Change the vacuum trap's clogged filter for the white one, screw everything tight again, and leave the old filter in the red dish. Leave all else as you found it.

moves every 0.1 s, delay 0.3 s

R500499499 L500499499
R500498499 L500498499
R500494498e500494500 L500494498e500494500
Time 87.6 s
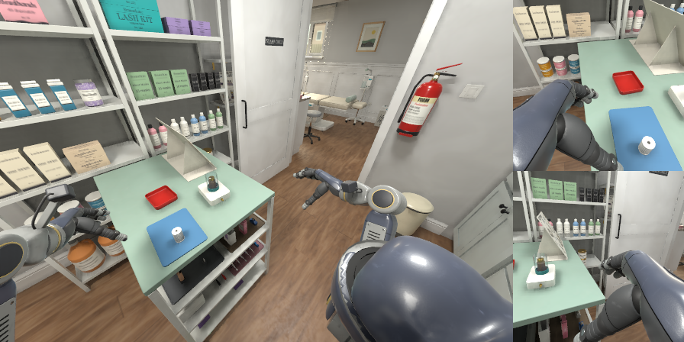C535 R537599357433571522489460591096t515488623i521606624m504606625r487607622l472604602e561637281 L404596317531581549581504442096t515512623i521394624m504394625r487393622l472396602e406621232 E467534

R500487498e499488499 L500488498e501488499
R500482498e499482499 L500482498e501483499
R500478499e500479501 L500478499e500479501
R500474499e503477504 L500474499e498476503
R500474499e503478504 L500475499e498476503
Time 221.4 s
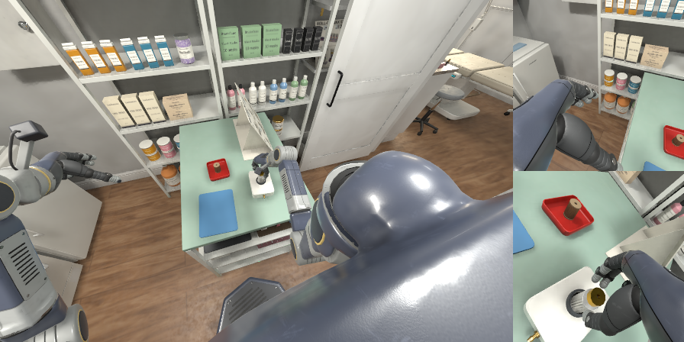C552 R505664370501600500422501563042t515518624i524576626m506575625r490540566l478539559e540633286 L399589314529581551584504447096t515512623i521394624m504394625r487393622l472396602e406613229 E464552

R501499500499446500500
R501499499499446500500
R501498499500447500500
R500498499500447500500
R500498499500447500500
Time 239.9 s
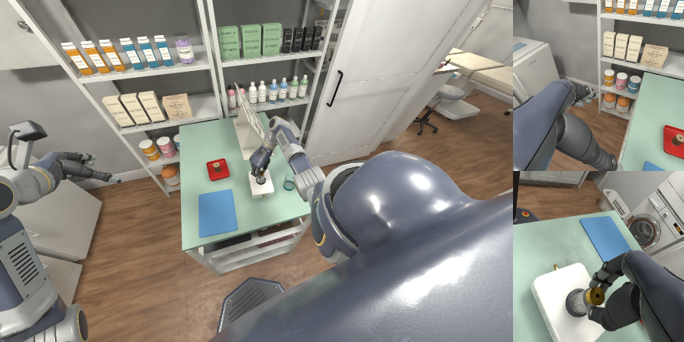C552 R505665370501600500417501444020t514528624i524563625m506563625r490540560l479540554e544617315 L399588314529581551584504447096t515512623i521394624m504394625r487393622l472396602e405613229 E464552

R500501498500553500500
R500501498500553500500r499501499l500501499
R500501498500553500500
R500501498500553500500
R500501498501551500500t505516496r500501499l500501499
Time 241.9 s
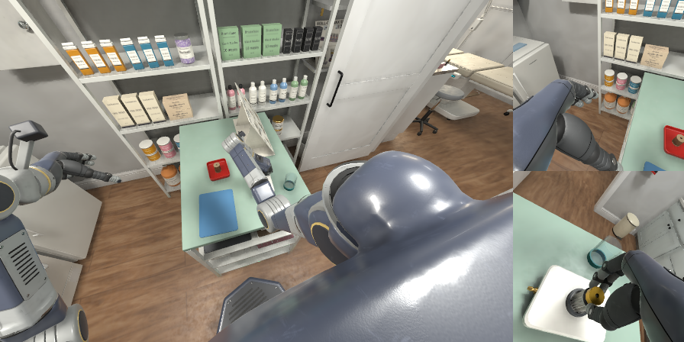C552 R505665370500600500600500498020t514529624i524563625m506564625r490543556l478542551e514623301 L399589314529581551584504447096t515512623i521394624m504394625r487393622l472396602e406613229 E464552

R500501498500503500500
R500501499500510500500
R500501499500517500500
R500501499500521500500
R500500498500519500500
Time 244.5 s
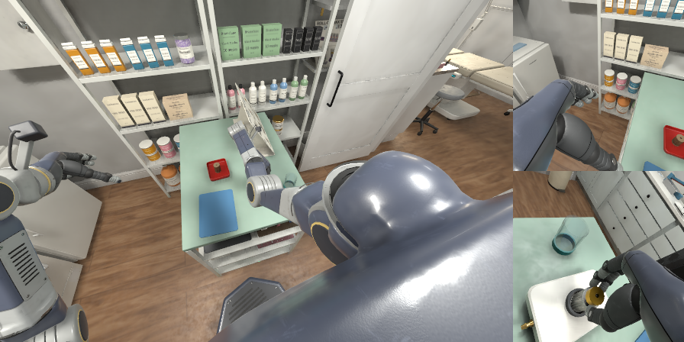C552 R505665370500600500580500440030t514524624i524567626m506569625r490543556l478542551e506612312 L399589314529581551584504447096t515512623i521394624m504394625r487393622l472396602e406613229 E464552

Rt500480500i500520500m500520500r500499504l500499502
Rt500487500m500512500r500500503l500500502
Rr500500502
Rr500500502l500500502
Rr500500502e496496502
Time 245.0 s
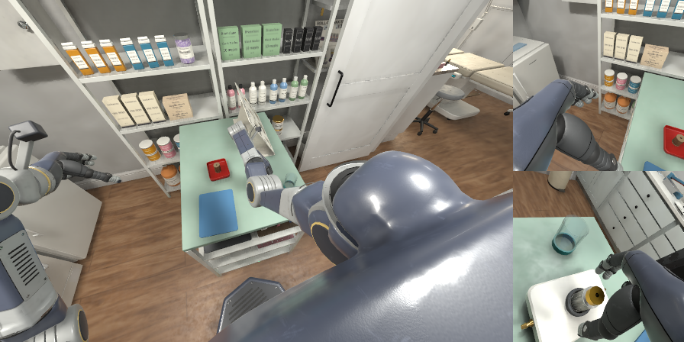C552 R505665370500600500580501440087t515496624i524598625m506598625r490541563l478540556e506612312 L399589314529581551584504447096t515512623i521394624m504394625r487393622l472396602e406613229 E464552

R500496499500499500500r500500502l500500502e492495500
R499486500500494500500e480494493
R502477499500486500500r500499501e474497484
R511476497500471500500l501500501e487513473
R523481497500458499500e509530465
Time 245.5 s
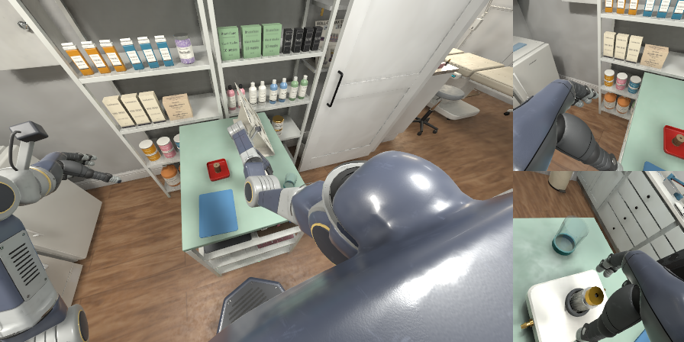C552 R505663370499600500582501443088t515495624i524598625m506598625r490541566l478540558e502610310 L399589314529581551584504447096t515512623i521394624m504394625r487393622l472396602e406613229 E464552

R534490497500451499500e527538461
R542497497500449500500l500499501
R545501497500449500500
R545501498500449499500
R543501498501450499500
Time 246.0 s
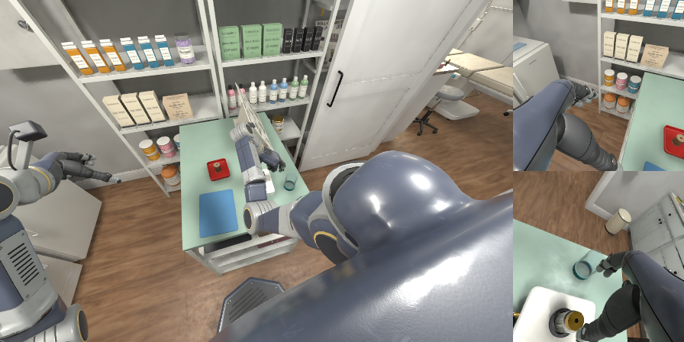C552 R519655370499600500599501516088t515495625i524598625m506598625r490540566l479539559e509626292 L399589314529581551584504447096t515512623i521394624m504394625r487393622l472396602e406613229 E464552

R540502497501453500500
R528505497501463500500
R515508499501474500500
R506507500500486500500
hold
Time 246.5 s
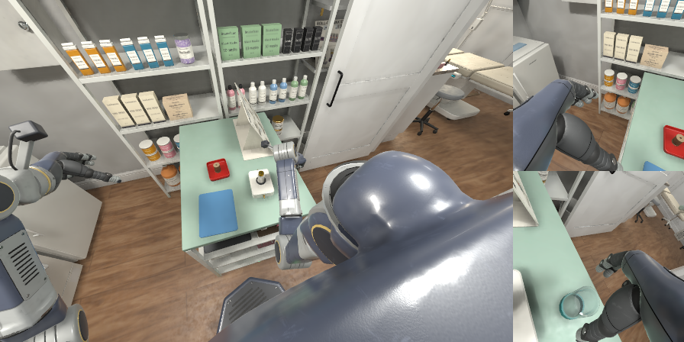C552 R540656369500600500551500586088t515495625i524598625m506598625r490540566l479539560e528635274 L399589314529581551584504447096t515512623i521394624m504394625r487393622l472396602e406613229 E464552

hold
hold
R501512498t500504500i500495500m500496500
R503524497i500494500m500495500
R503528498t500504500m500495500
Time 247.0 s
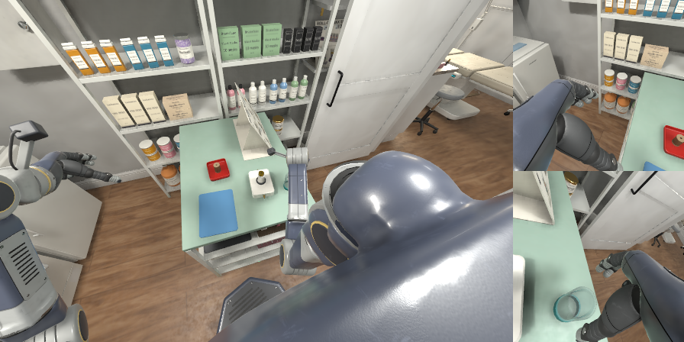C552 R541658369500600500540500592088t515495625i524598625m506598625r490540566l479539560e530635272 L399589314529581551584504447096t515512623i521394624m504394625r487393622l472396602e406613229 E464552

R502526499i500499500m500499500
R500522499501499500500t500505500i500497500m500498500r500500499l500500499
R500517499t500502500i500499500
R501510499500500500500t500504500i500497500m500497500
Rt500499500i500501500m500499500l501500500
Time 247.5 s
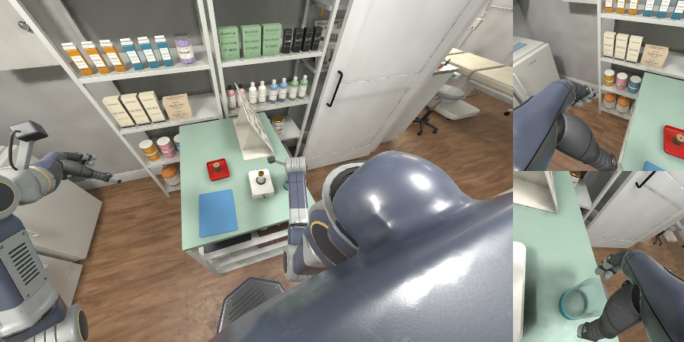C552 R542672369500600500539500592077t515501625i524592625m506593625r490540566l478539560e532635268 L399589314529581551584504447096t515512623i521394624m504394625r487393622l472396602e406613229 E464552

Rt500499500r500500501
Rm500501500
R500499499
hold
Rt500504500i500494500m500495500
hold
Ri500494500m500495500
Rt500503500i500494500m500495500
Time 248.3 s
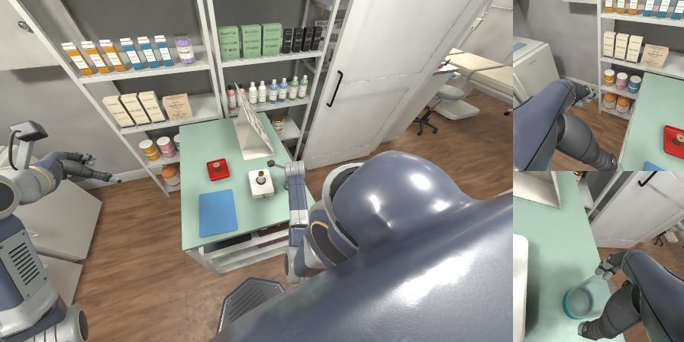C552 R542675369500600500539500592070t515504625i524588625m506589625r490540566l479539559e533635267 L399589314529581551584504447096t515512623i521394624m504394625r487393622l472396602e406613229 E464552

Rt500503500i500494500m500495500
Rt500503500i500495500m500495500
Rt500504500i500495500m500495500
Ri500495500m500495500
Rt500504500i500495500m500495500
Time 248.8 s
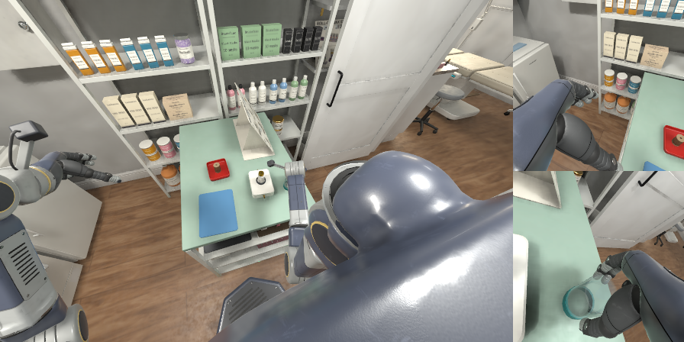C552 R542675369500600500539500592057t515508625i524580625m506581625r490540566l479539559e533635267 L399589314529581551584504447096t515512623i521394624m504394625r487393622l472396602e406613229 E464552

Rt500499500i500501500m500495500
Ri500501500m500498500
Rt501507499i499496499m500497499r500501499
Rt501517498i499492499m500494498r500500497l500500498
Rt501522497i499490498m500491497
Ri499490499r500500497l501500497
R500493499500496500500t501521497i499488498m500489497r500500497
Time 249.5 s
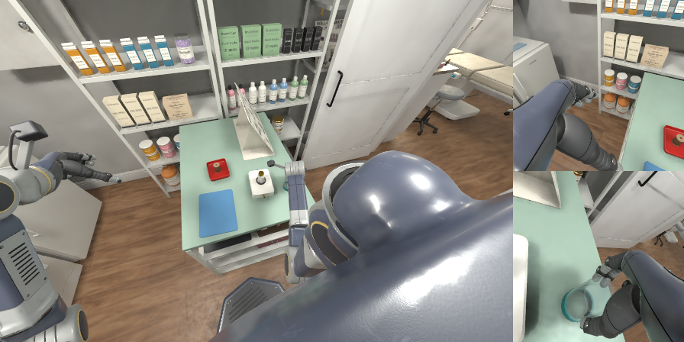C552 R542675369500600500539500592050t515511624i524577625m506576625r490540565l479539558e533635267 L399589314529581551584504447096t515512623i521394624m504394625r487393622l472396602e406613229 E464552

R500482499500490500500r500500497l501501497
R501474499500480500500r500500497
R501471499500467501500
R500471499500459501500t502522497i499489499r500500497l500500498
R500470499500455500500e497497533
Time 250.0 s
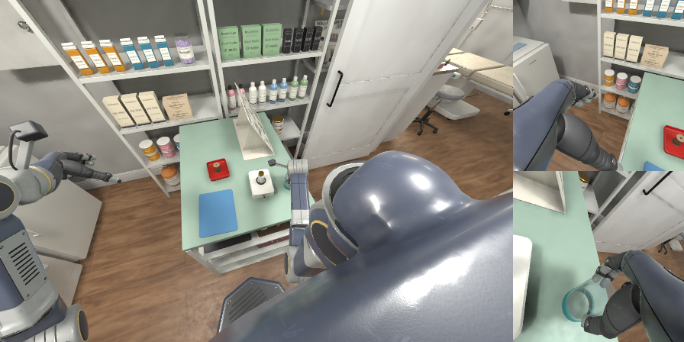C552 R542668369500600500523500597049t515511624i524576625m506576625r491540561l480540555e532635268 L399589314529581551584504447096t515512623i521394624m504394625r487393622l472396602e406613229 E464552

R501470499500453500500
R500469500500450500500r499501499l500501499
R497469500500448501500
R492474499500447501500
R486481499500448500500r500501499l500501499
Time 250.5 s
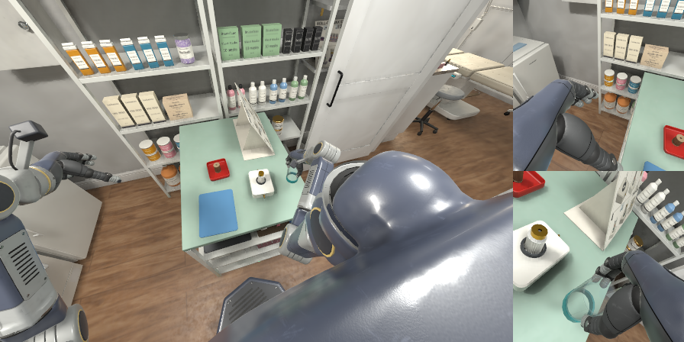C552 R542652369500600500442500581049t515511624i524576626m506576625r490540558l479540552e531632287 L399589314529581551584504447096t515512623i521394624m504394625r487393622l472396602e406613229 E464552

R484489500499458500500e519485528
R484495500499469500500e529491513
R485498498500474500500r500502499e533493507
R485499498500474500500e531490509
R480500499500468500500e530483516
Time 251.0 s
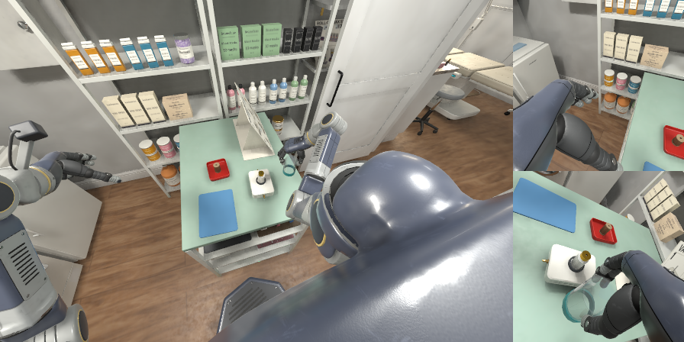C552 R534643369500600500400500505049t515511624i524576626m506575625r490541557l478541551e541624306 L399589314529581551584504447096t515512623i521394624m504394625r487393622l472396602e406613229 E464552

R474501500500462500500e527475524
R471501500499457500500e520467531
R469501500499452501500e510459538
R467500500500449501500e497453541
R467500499500449500500e482451540
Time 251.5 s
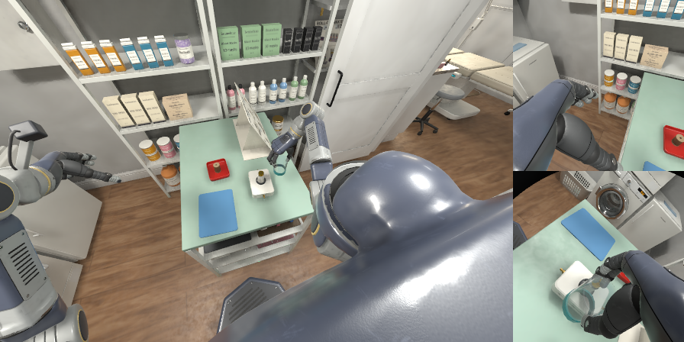C552 R521644370501600500421500438049t515511624i524576626m506575625r490543556l478541551e555613316 L399589314529581551584504447096t515512623i521394624m504394625r487393622l472396602e405613229 E464552

R470500499500455500500e473456533
R477499499500465501500e472467523
R486499499501478501500e480480513
R495499499501490501500
hold
